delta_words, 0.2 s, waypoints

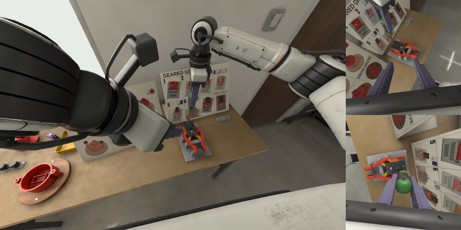R 86 345 386, -1 100 0, 5 0 100, 33. L -10 253 185, 38 81 45, 76 0 -65, 52. Base. Head -10 49. Camera 569, 0 75 66, 100 0 0

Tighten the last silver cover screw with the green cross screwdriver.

R left 1 up 4 away 1 ccw 17 close 32 L right 0
